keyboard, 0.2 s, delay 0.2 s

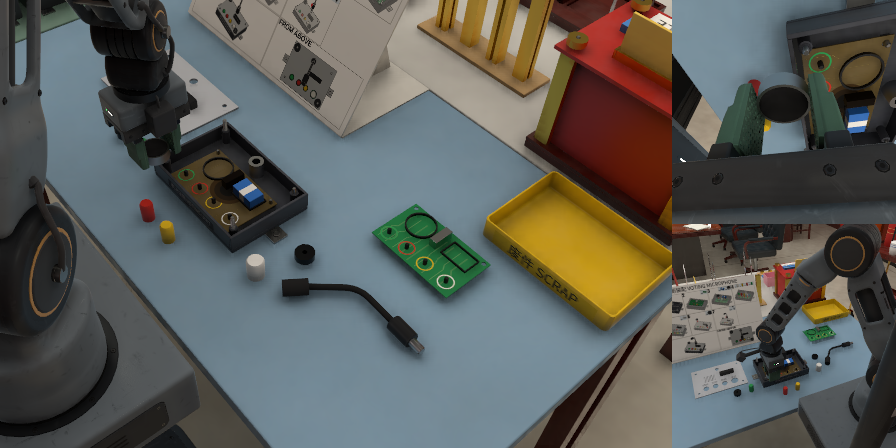R -214 705 747, 1 100 0, 76 -1 65, 38. Base. Camera 787, 3 75 66, 100 -4 0

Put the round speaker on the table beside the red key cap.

> a11 f28 s4 x10
